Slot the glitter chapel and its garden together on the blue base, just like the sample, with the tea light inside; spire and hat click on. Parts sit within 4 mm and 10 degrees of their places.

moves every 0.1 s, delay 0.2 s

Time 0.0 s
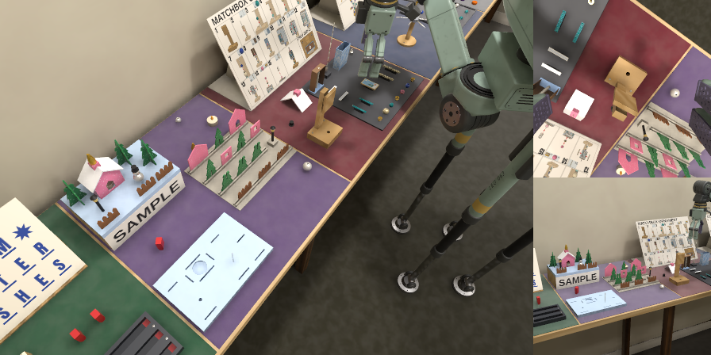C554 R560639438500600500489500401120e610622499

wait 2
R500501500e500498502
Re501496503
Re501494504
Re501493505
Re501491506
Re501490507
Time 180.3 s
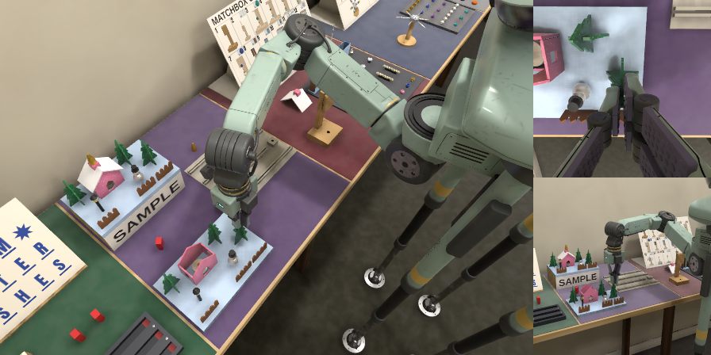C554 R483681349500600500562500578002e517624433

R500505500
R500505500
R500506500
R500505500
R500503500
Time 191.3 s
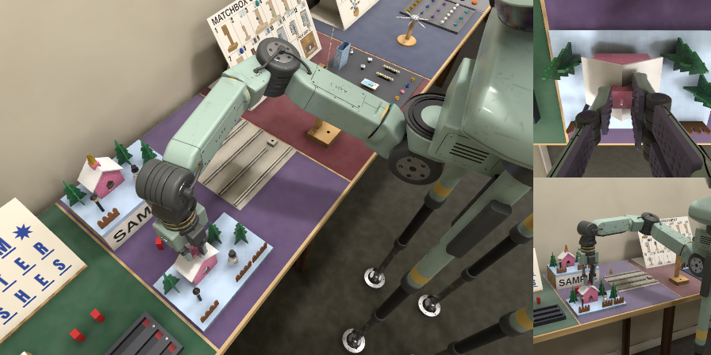C554 R459679331500600500562500578017e502624410

hold
R500501500
hold
R500501500500500500515
R500501500500500500509
hold
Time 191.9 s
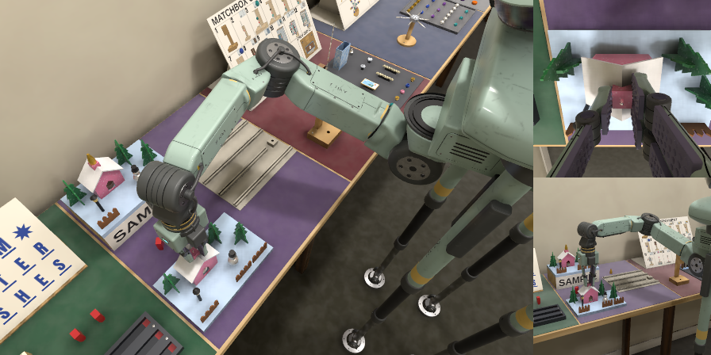C554 R459680331500600500562500578017e502624410

R500500500
R500494500
R500483501
R499473505
R498470513
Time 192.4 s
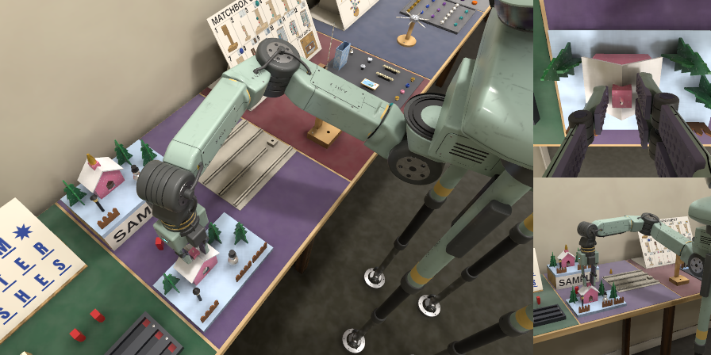C554 R459679331500600500562500578026e502624410

R496477526500500500505
R495489540
R493499550
R492503554500500500497e518508534
R492505554e518510532
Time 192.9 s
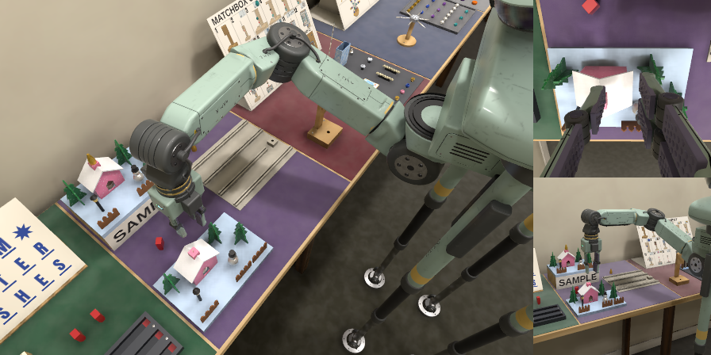C554 R457668344500600500562500578031e507619416

R493507553
R493508554
R493509554
R493511552
R492513552
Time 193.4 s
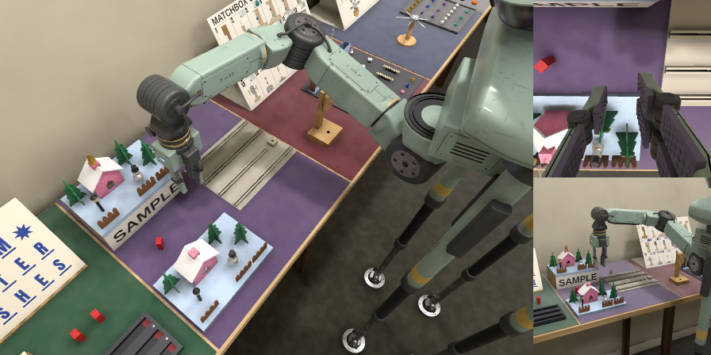C554 R453671372500600499562501579028e517623433

R492514552
R493516552
R493517551
R493518551
R493518549
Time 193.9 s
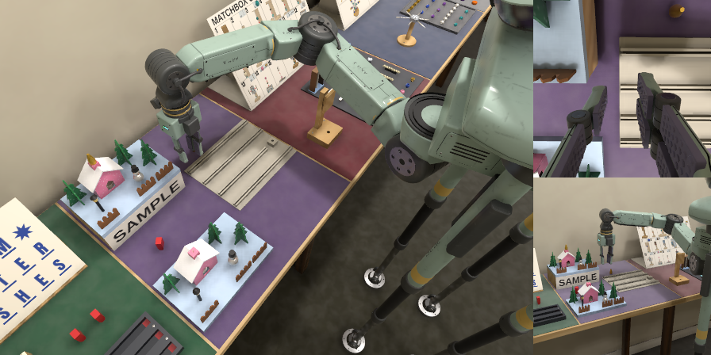C554 R449679400500600499562500579028e527629443

R494518545
R495519535
R497520520
R499517508
hold
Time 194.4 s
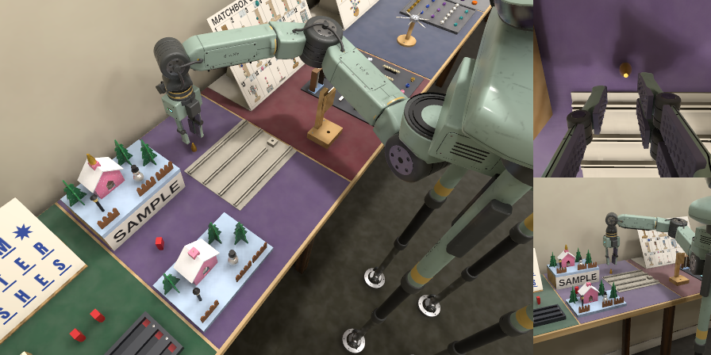C554 R446689422500600499562500579028e532635449

R500502500
hold
hold
R499510500
R498520499e499513501
R498527499e498517501
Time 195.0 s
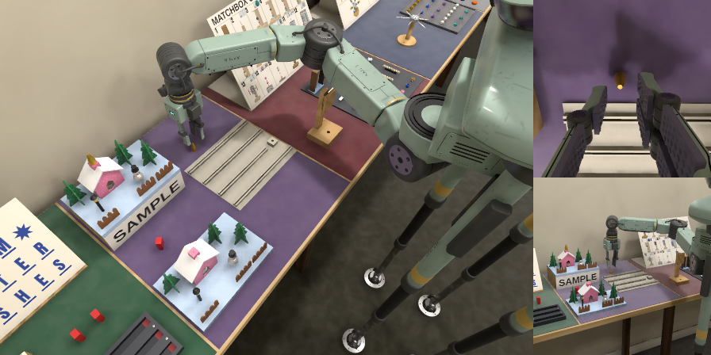C554 R446692423500600500562500578028e532637449

R499524500
R500515500
R500505500
hold
R500500500500500500472
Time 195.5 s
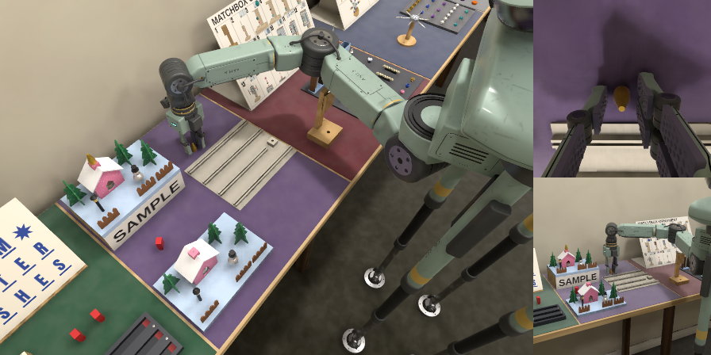C554 R445703423500600500562500578028e532643450

hold
hold
hold
hold
hold
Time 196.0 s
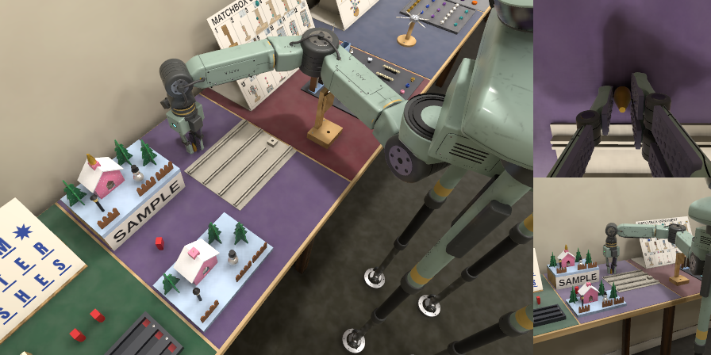C554 R445703423500600500562500578014e532643450

hold
hold
hold
hold
R500488500
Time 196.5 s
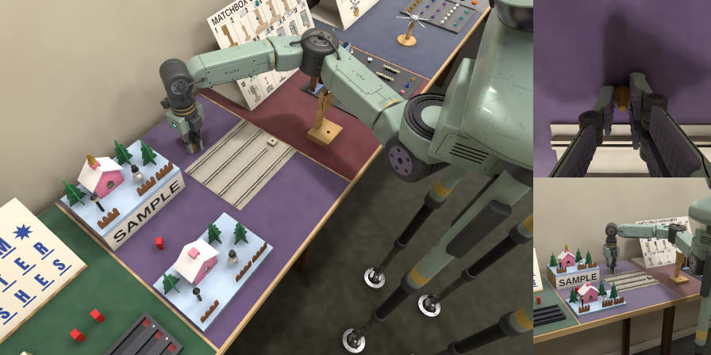C554 R445703423500600500562500578013e532643450

R500476499
R501468493
R502468486
R504470473
R506472462
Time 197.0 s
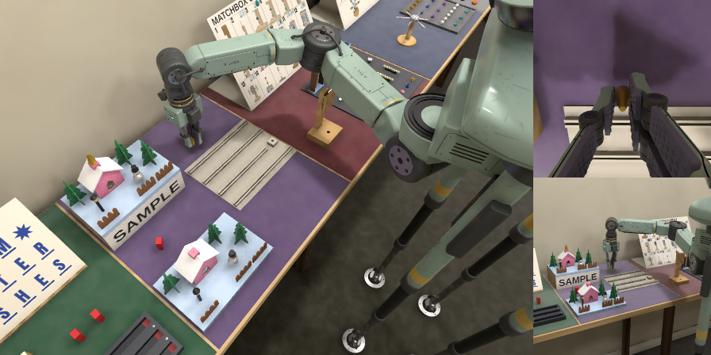C554 R445693421500600500562500578013e532639449

R507475454
R507477452
R507478451
R507478449
R507481450
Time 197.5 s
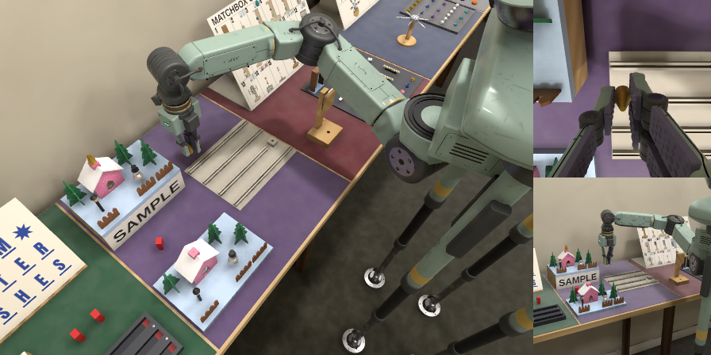C554 R449679400500600500562500578013e528630445

R508484448
R508487448
R508491448e481494478
R507494448e480496476
R507496447e480496474
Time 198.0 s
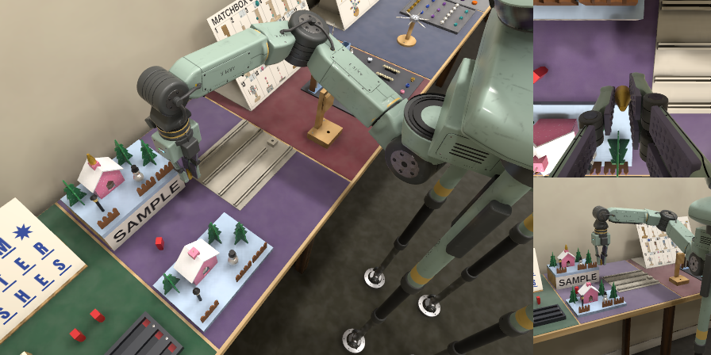C554 R453670373500600500562500578013e520623435

R508499447
R508501447
R508502447
R507502450
R505506463
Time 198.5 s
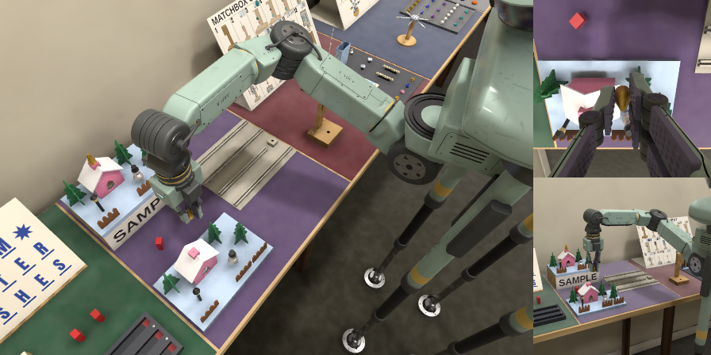C554 R457669345500600500562500578013e509621420

R504511477
R502509490
hold
hold
hold
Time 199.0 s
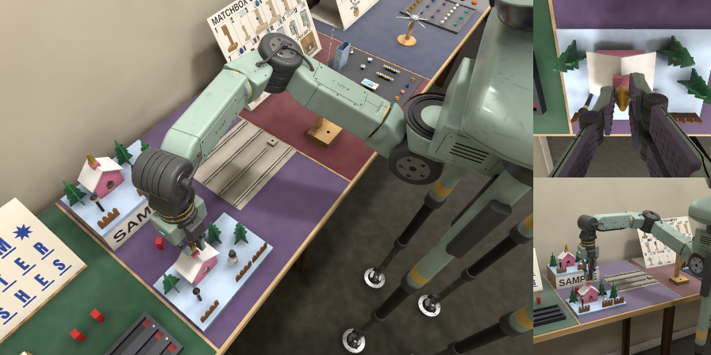C554 R460673331500600500562500578013e503621409

hold
R499502500
R499503499
R499505499
R500505500
R500506501
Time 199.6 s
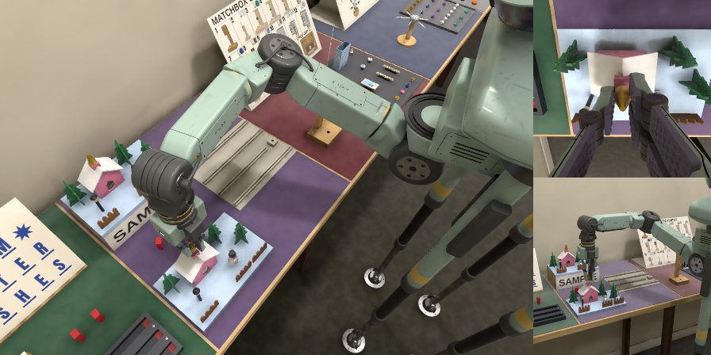C554 R459673330500600500562500578013e503621409

R500506501
R500506500
R500506500
R500505500
R500506500
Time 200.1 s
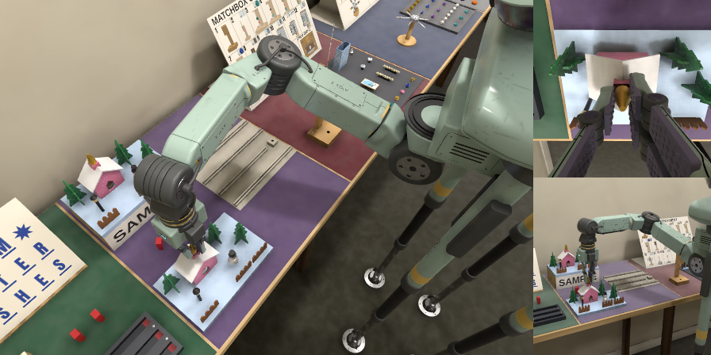C554 R459677330500600500562500578013e503622409

hold
hold
R500505500
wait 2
R500504500
R500502500500500500515
R500502500500500500511
hold
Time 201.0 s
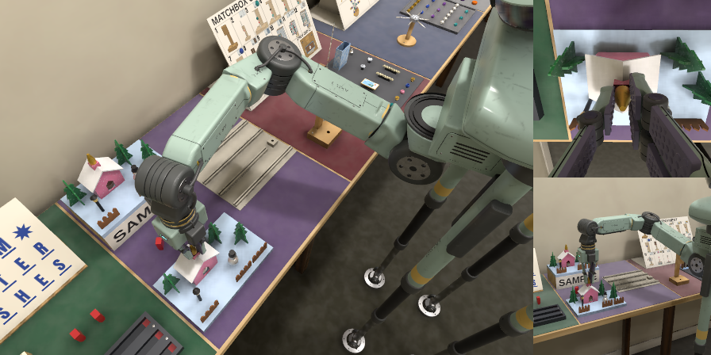C554 R459677330500600500562500578013e503623410

hold
R500497500
R500487500
R500475500
R502466499
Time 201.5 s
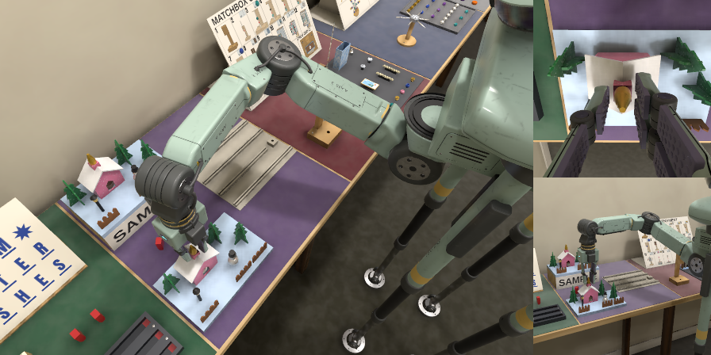C554 R459677331500600500562500578024e503623410

R504462497500500500540
R512463490501500500540e503484490
R520466484501500500540
R522476482500500500539
R518487485
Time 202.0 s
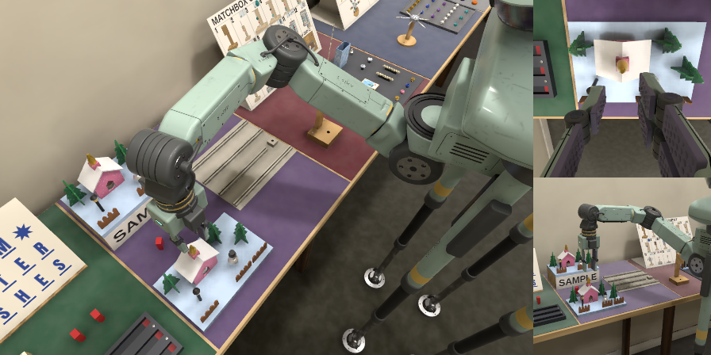C554 R463659328499600500562500578035e505615407

R511495491
hold
hold
hold
hold
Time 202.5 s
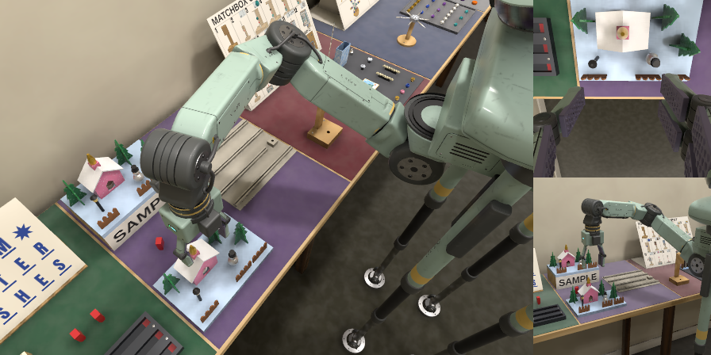C554 R469653323499600500562500578070e506611404

hold
hold
hold
hold
hold
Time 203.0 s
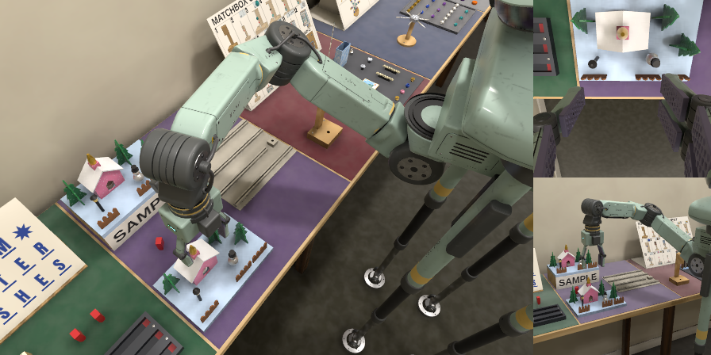C554 R469653323500600500562500578070e506611404

hold
hold
hold
hold
hold
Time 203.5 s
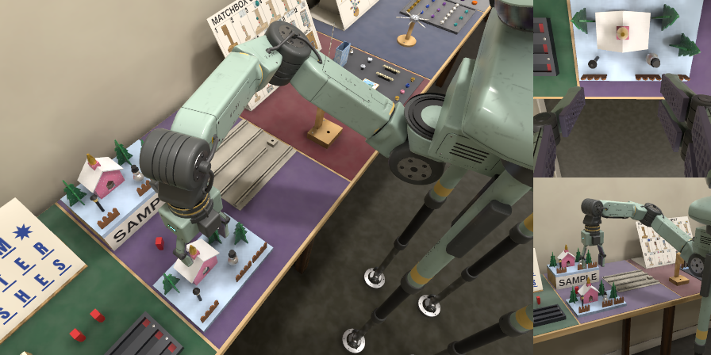C554 R469653323500600500562500578070e506611404

done
